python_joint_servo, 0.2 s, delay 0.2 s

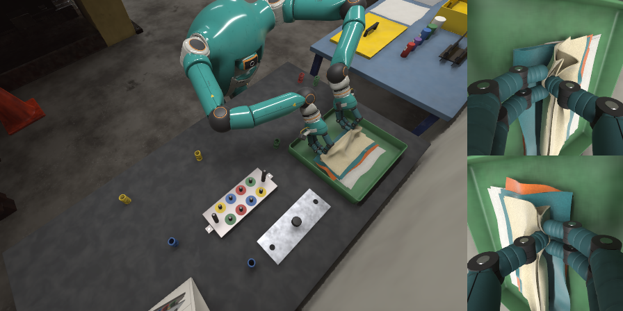R joints 99 46 -63 93 47 -80 -112, 672 -76 47, 61 1 -79, -79 -1 -61, 0, tips 0 -5 142, 12 6 145, -12 7 145. L joints 123 53 -99 96 -119 60 84, 672 102 47, 62 1 -79, 79 1 62, 0, tips 0 8 142, 12 -5 144, -12 -3 145. Torso joints 379. Base. Camera 807 -608 777, -42 30 -86, 65 76 -5
right.servo_j([1.730, 0.800, -1.098, 1.629, 0.819, -1.393, -1.948])
right.gripper.move(0.000)
right.move_thumb(0.000, -0.005, 0.142)
right.move_index(0.012, 0.006, 0.145)
right.move_middle(-0.012, 0.007, 0.145)
left.servo_j([2.140, 0.923, -1.720, 1.673, -2.080, 1.055, 1.465])
left.gripper.move(0.000)
left.move_thumb(0.000, 0.008, 0.142)
left.move_index(0.012, -0.005, 0.144)
left.move_middle(-0.012, -0.003, 0.145)
torso.move(0.379)
base.move(0.000, 0.000, 0.000)

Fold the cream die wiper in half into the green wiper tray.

right.servo_j([1.733, 0.804, -1.095, 1.650, 0.832, -1.420, -1.935])
right.move_thumb(0.000, 0.016, 0.130)
right.move_index(0.012, -0.012, 0.136)
right.move_middle(-0.012, -0.011, 0.135)
left.servo_j([2.145, 0.942, -1.715, 1.714, -2.072, 1.072, 1.477])
left.move_thumb(0.000, -0.012, 0.130)
left.move_index(0.012, 0.009, 0.136)
left.move_middle(-0.012, 0.017, 0.134)
